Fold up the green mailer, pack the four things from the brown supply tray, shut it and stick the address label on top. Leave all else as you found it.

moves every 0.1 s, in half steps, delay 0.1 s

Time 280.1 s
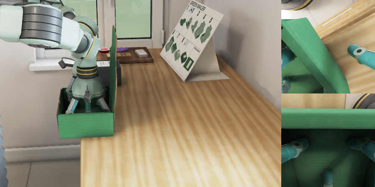C520 R462636569499600501408499540074t500455646i540523646m461523647e444548507 L456632609500600500489500599074t500545646i539477646m461478646e417565666

Ri492500501 L498442498
L500432500
Rt500500501i491500501 L500432502
L497438512
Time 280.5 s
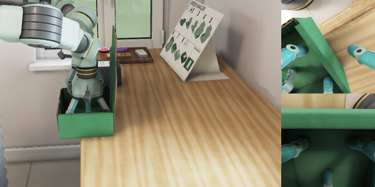C520 R462636569499600501408499540074t500455646i539523647m461523647e444548507 L456623609500600500489500599074t500545646i539477646m461478646e418560667

L496448520
L494468529
Rm505499500 L494488529
L495506523
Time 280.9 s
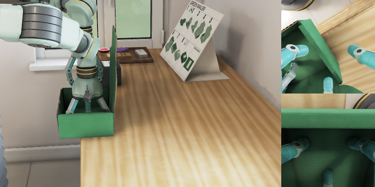C520 R462636569500600500408499540074t500455647i539523647m461523647e444548507 L455615612500600500489500599074t500545646i539477646m461478646e417554670

L499514512
R495522495t500499500i491500500 L501514504
L502512500
L500510498
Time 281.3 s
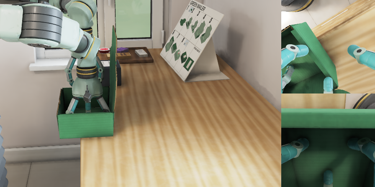C520 R462636569500600500408500540074t500455647i539523647m461523647e444548507 L455617615500600500489500599074t500545646i539477646m461478646e416555672

L498510498
Rm505499499 L500514498
Rt500500499 L500516498m500499501
L500518500i500500501
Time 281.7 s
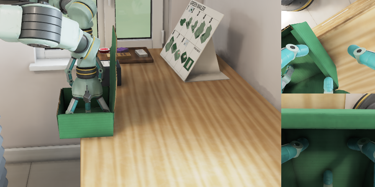C520 R461636569500600500408500539073t500455647i539523646m462522646e444548507 L455617614500600499489501599074t500545646i539478646m461478646e415556672

hold
Rm502500500
Ri493501501m502500501
Rt500501501 Lm499498501
Rm501500501 Li499499502m499498502
Ri494501501 Lm499497502
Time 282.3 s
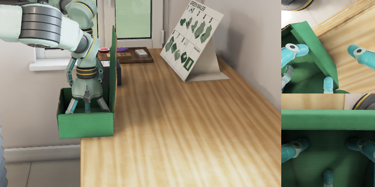C520 R461636569499600500408499540072t500454646i538522646m463522646e444548508 L455617614500600499489501599074t500545646i540478646m462479646e415556672

Rm500500501
Li498499501
L498514500
R497518497i495501501m499500501 L500510500
R497516497 L500502500i498499501m498497501
R497512497 L500494500m498496501
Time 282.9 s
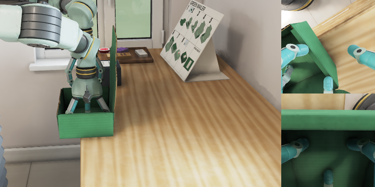C520 R461636569500600500408500540072t500455647i538523646m463522646e444548507 L455617614500600499489501599074t500545646i540478647m462478647e415556672

R497510497m498500501 L499488494
R497508497i496500501m498500502 L501486486
R497506497m497500502 L500488480i500500499m499500499
R497502497 L499496475m501502499
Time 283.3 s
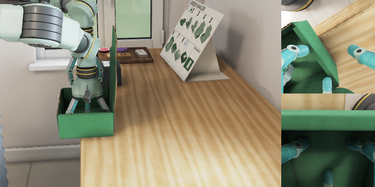C520 R461636569499600500408499540072t500455647i538523647m463522647e444548507 L456616613500600500489500599075t500545646i538477648m460475648e416555672

R497500497m497500501 L501514478i501501499
R498498500i498500500 L501532484m501502500
R500494500m497500500 L502550490
R502492500i499500500 L501558494m500501500
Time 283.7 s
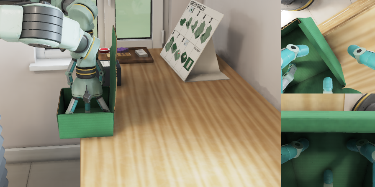C520 R461635569500600500408499540072t500455647i536523647m462522648e444548507 L456619610500600500489500599074t500545646i538478646m461477647e418556669

R502488500i501500500 L502558498
R500486500i503500499m500500499 L504550501
R500486498m501500499 L505536503
R500488498 L505524503
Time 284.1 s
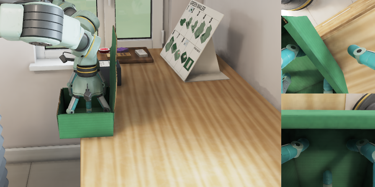C520 R462634569500600500408500540073t500455647i537523647m460522647e444547507 L457628610500600500489500599074t500545646i539478646m461478647e417562667

R503492497 L505518505
R504496499i501500500 L505514505
R504498499 L505512505
R504498501 L503510503
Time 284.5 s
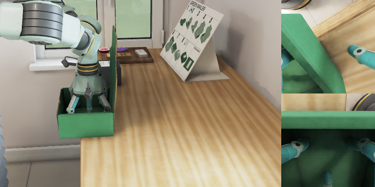C520 R463633569500600500408500540074t500455647i538523646m461522647e444546506 L458632611500600500489500599074t500545646i539478646m461478647e417564667

R503496503 L502506502
L500502502
R501496504 L499500504
R501498504 L503500507
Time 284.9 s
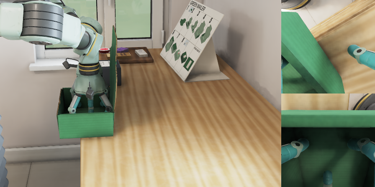C520 R464633569500600500408500540074t500455647i539523646m461522647e444546507 L459633611500600500489500599074t500545646i539478646m461478647e417565667

R504498509 L504500511
R508500512 L507498514
R513498517 L508498518
R514498520 L512496519
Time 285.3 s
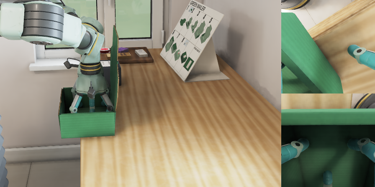C520 R465633571500600500408500540074t500455647i539523646m461522647e444546508 L460634613500600500489500599074t500545646i539478646m461478647e416565667

R513496523 L514496521
R513498525 L515496524
R514498528 L517496526
R516496528 L519496527
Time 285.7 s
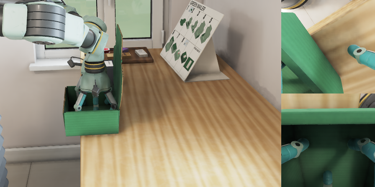C520 R467633575500600500408500540074t500455647i539523646m461522647e444547512 L462633617500600500489500599074t500545646i539478646m461478647e416565668

R520496529 L518496529500498500500
R520494531 L520496531
R522496531500498500500 L519496535
R520496531 L521498535
